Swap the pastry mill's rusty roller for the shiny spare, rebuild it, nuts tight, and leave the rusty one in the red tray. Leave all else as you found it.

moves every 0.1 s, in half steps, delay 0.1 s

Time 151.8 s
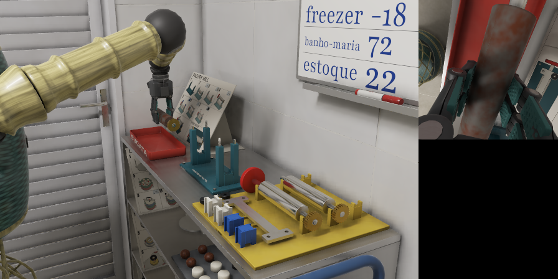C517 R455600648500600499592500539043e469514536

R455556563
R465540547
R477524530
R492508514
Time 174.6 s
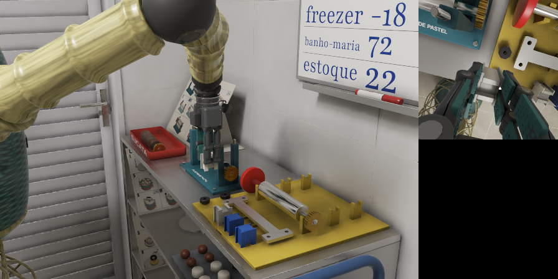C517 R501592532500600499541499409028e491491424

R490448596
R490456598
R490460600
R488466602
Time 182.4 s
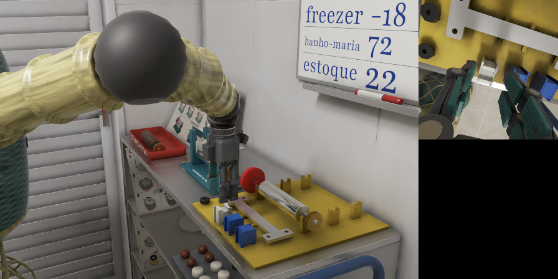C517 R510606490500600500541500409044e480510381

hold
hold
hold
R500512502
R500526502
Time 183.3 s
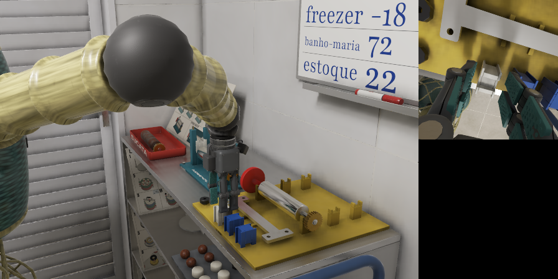C517 R510616490500600500541500409044e483513384

R498510502
R498502502
hold
R500498500500500500474
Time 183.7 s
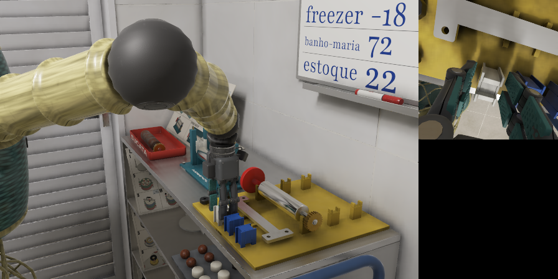C517 R510618491500600500541500409044e484513384

R500500500
hold
hold
hold
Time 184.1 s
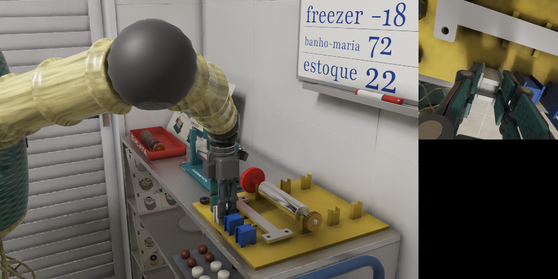C517 R510618491500600500541500409028e484513384

hold
R498488500
R498474500
R500466502
R500468502
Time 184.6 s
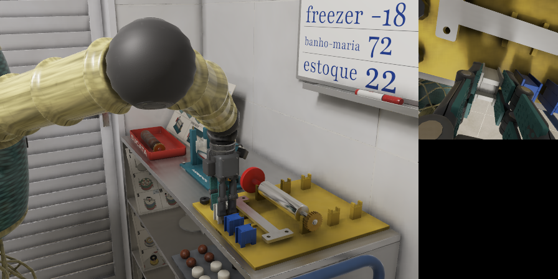C517 R510616490500600500541500409028e483512383

R500480502
hold
hold
hold
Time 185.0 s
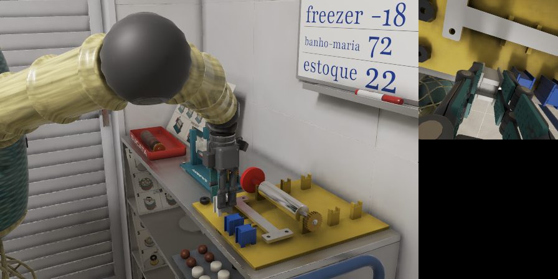C517 R510611490500600500541500409028e482511382

R500488514
R501478530
R503462554
R505450572
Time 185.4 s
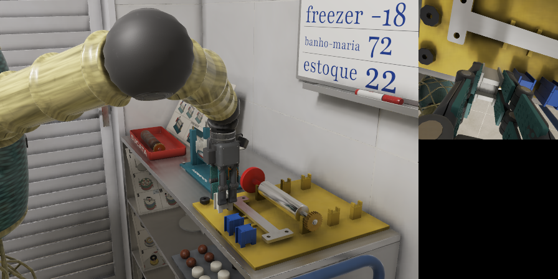C517 R511608495500600500541500409028e484507388

R507442582
R508442584
R508440584
R506442584e515470570
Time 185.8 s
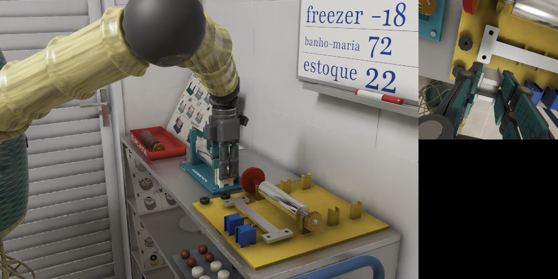C517 R513596512500600500541500409028e488497405

R506442584
R508440584
R509440582
R507442582500498500500
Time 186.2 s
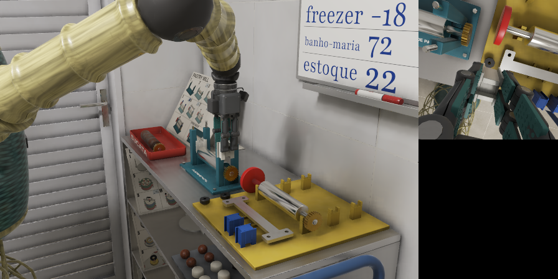C517 R514583531500600500542500409028e490490421

R507444580
R507450576
R505478560
R503510542
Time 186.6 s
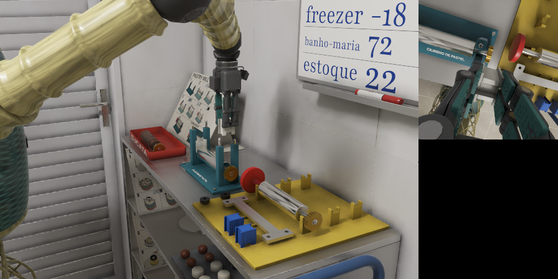C517 R516572548500600499542500409028e490486436

R502540520
R502556506
R500548500
R498534500
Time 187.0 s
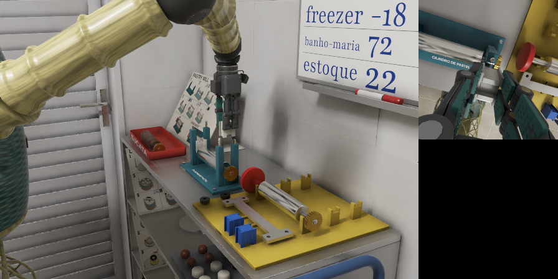C517 R516581552500600499542500409028e493489440

R498516500
hold
hold
hold
hold
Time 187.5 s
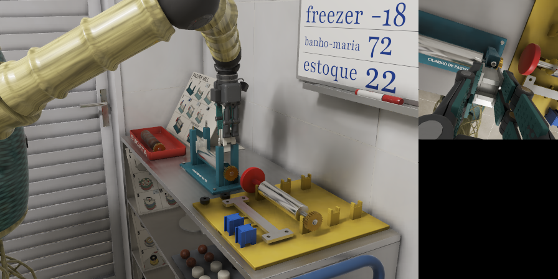C517 R516584552500600500542500409028e493490440

R498500500
R498502500500502500500
R500508500
R500512500
hold
